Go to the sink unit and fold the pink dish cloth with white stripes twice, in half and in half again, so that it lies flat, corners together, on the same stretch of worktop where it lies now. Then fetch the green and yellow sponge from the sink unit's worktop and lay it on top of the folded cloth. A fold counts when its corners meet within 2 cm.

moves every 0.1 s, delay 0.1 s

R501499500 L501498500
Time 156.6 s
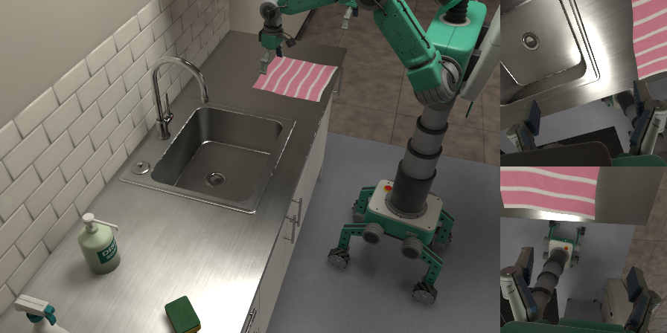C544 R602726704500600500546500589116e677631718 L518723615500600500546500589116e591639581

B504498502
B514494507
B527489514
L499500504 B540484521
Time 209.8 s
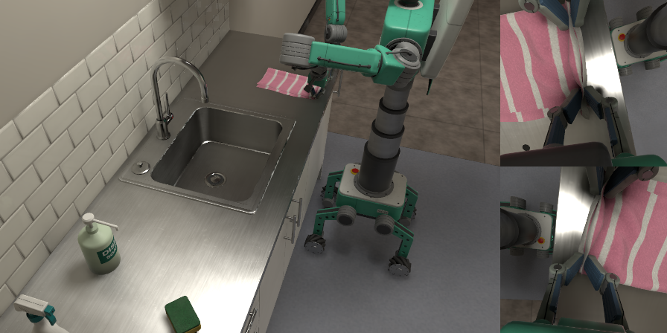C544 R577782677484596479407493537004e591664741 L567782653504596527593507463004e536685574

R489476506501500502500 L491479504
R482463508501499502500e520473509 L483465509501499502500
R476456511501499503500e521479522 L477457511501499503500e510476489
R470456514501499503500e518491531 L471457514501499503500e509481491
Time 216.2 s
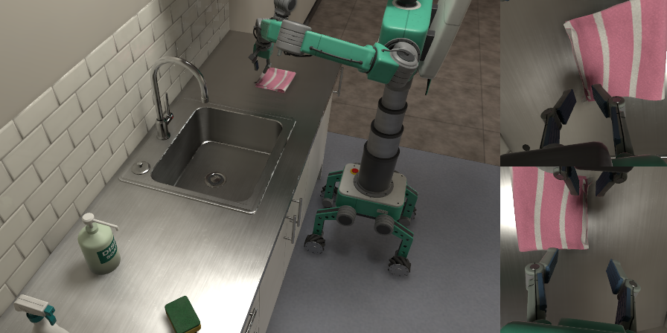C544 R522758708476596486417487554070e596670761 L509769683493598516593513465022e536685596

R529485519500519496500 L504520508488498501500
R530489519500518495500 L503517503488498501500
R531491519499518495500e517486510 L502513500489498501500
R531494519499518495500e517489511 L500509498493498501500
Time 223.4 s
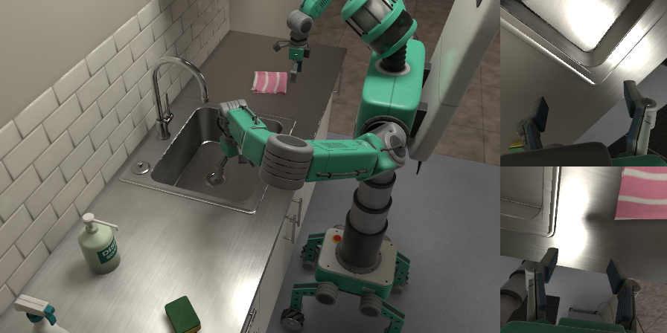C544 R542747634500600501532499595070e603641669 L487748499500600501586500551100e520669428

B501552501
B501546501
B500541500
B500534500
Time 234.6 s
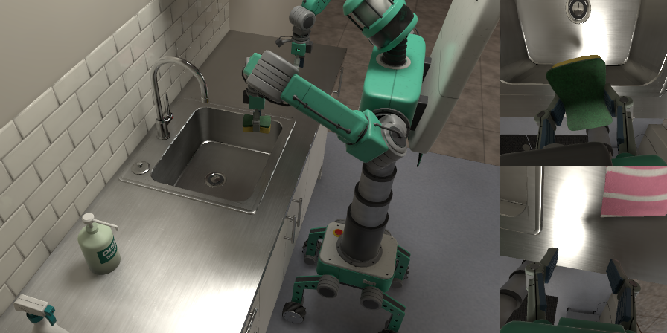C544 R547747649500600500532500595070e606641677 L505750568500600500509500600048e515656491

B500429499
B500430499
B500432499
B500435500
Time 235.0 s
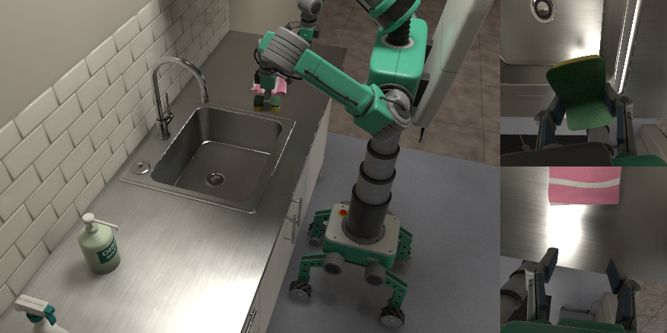C544 R558747683500600500532500595070e618641713 L516750601500600500509500600048e526656527

B500440500
B500444499
B500449499
B500456500
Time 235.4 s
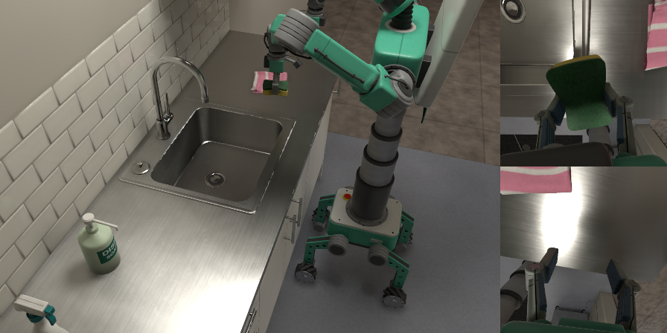C544 R565747704500600500532500595070e624641731 L523750623500600499509501600048e532656545

B500464500
B500472500
B500480500
B500488500
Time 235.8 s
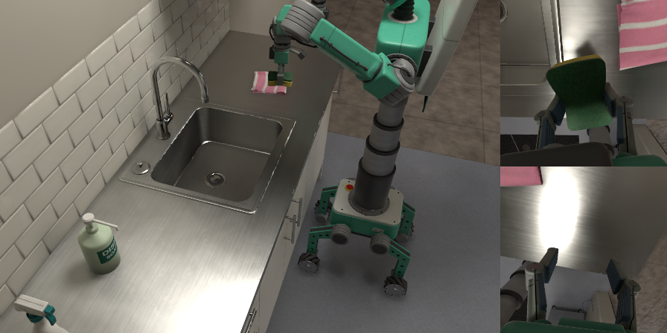C544 R570747719500600500532500595070e629640748 L528750637500600499509501600048e538656561

hold
hold
hold
hold
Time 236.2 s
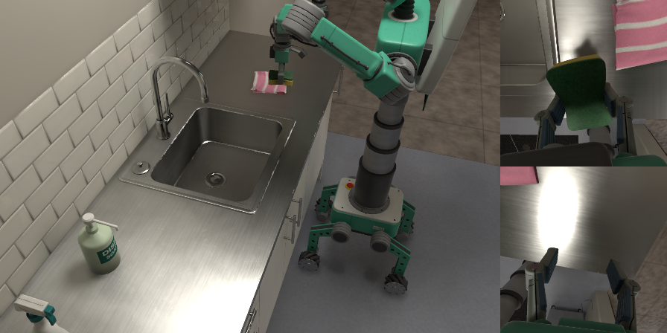C544 R570747719500600500532500595070e629640749 L528750637500600500509500600048e538656562

hold
hold
L500500514
L497503526
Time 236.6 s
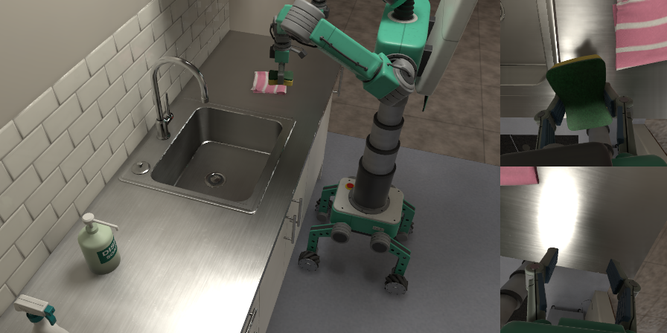C544 R570747719500600500532500595070e630641750 L528750640500600500509500600048e538656565

L495505538
L493506546e497520542
L494508549e497525545
L494511549501499500500e500527545
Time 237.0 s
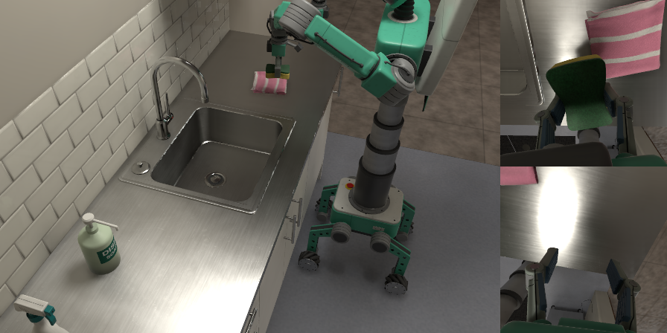C544 R570747719500600500532500595070e630641750 L525753656500600499509501600048e538661578

L494516546e503529545
L494522542e504533542
L495520532e504529533
L497516521e503523523
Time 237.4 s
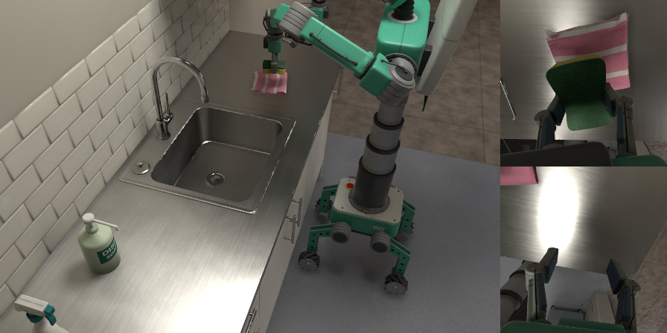C544 R570747719500600500532500595070e630641750 L523761676501600499508501600048e539673597

L498508509
hold
hold
hold
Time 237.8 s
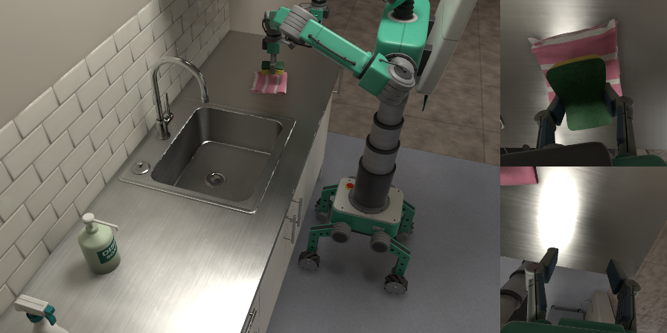C544 R570747719500600500532500595070e630640749 L522765681500600500508500600048e540679603

L499509497
L497521496
L497527495
L497525496
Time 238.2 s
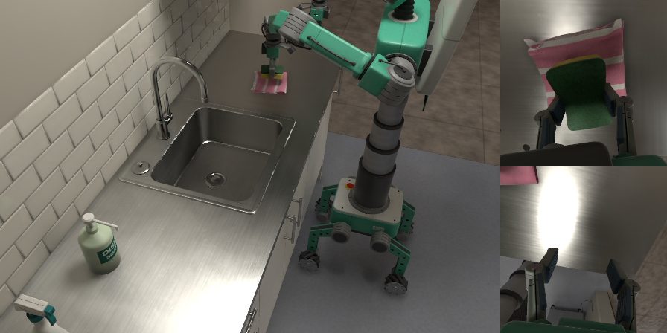C544 R570747719500600500532500595070e630641749 L521773679500600500508500600048e538683604

L499519497
L500512498500500501539e498514503
L501505499
L501501499
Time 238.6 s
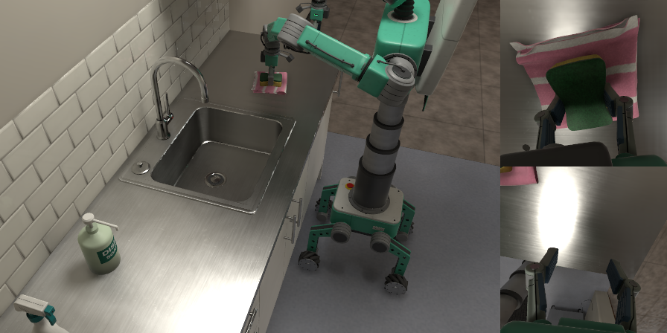C544 R570747719500600500532500595070e630641750 L520779679500600500508500600048e538686604

hold
L501498498
L501497498
hold
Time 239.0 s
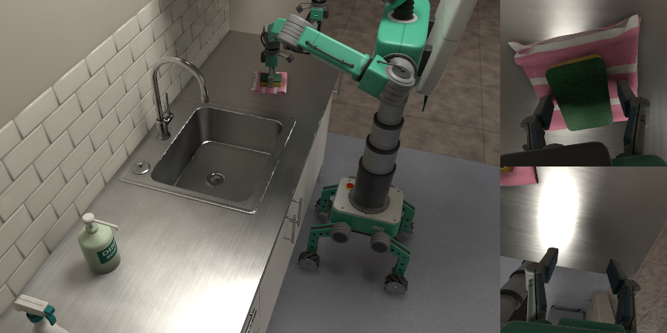C544 R570747719500600500532500595070e630641750 L520779679500600500508500600087e538687604

L501497498
hold
hold
hold
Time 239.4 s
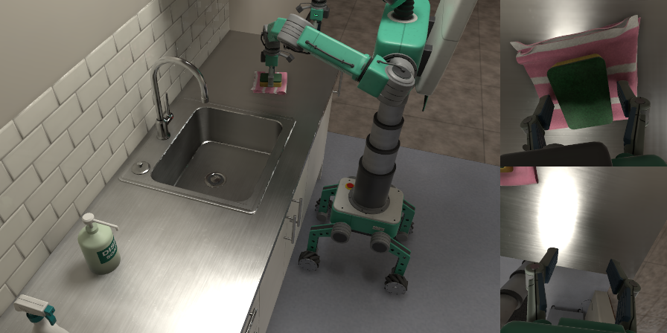C544 R570747719500600500532500595070e630641750 L520779679500600500508500600087e538686604

L501486499
L501472499
R501498498 L502459498
L506454497e503479493
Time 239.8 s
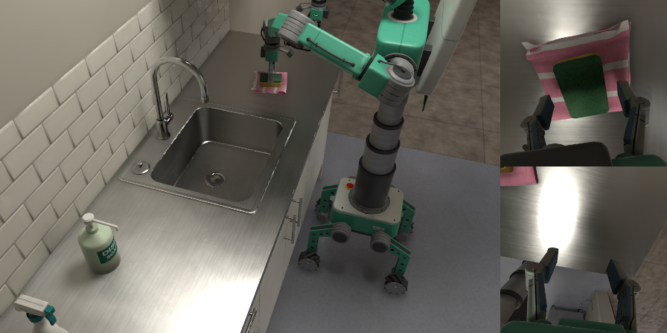C544 R570747719500600500532500595070e630641750 L520771679500600500508500600087e538683603

L515455494
L525460490
L535469487
L541476485e508475489
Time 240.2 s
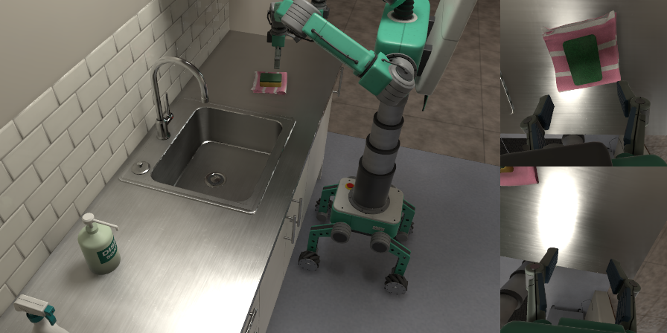C544 R570747719500600500532500595070e630641749 L528753677499600500508500600087e541670598

L545482485e509478490
L544484485e510479492
L536488487
L526491490
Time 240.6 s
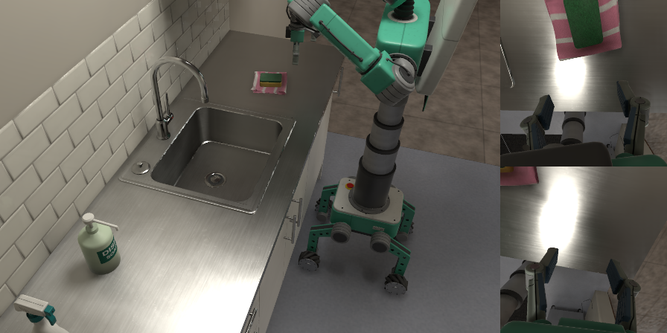C544 R570747719500600500532500595070e630641750 L546746671499600500509500600087e545658593

L514496494
L505498498
hold
hold
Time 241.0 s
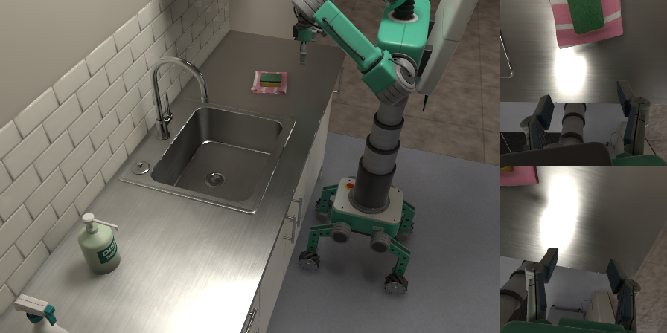C544 R570747719500600500532500595070e630641750 L551745669499600500508500600087e548654592

hold
hold
hold
hold
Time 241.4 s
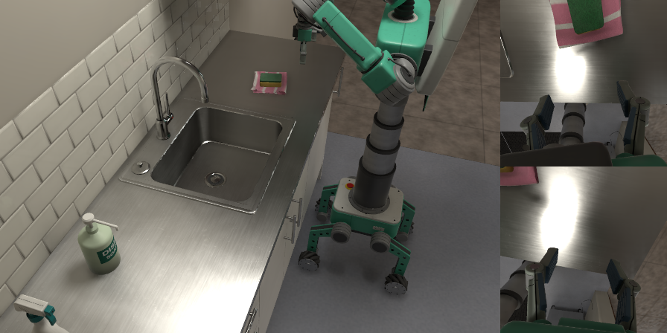C544 R570747719500600500532500595070e630641750 L551745669500600500508500600087e548654592

hold
hold
hold
hold
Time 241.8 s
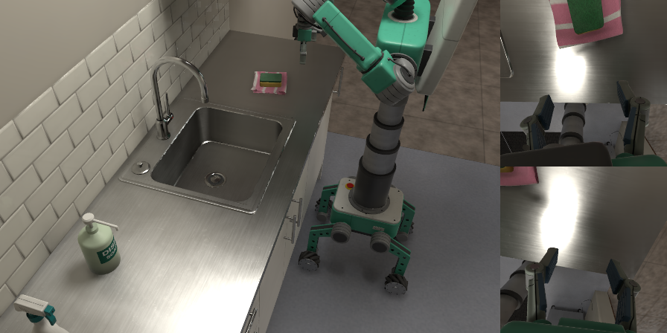C544 R570747719500600500532500595070e630641750 L551745669500600500508500600087e548654592

hold
hold
hold
hold
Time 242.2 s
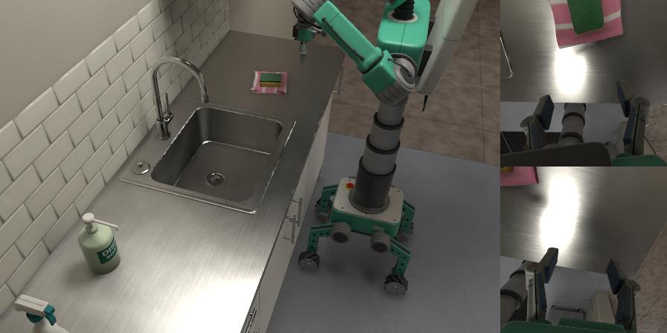C544 R570747719500600500532500595070e630641750 L551745669500600500508500600087e548654592

done
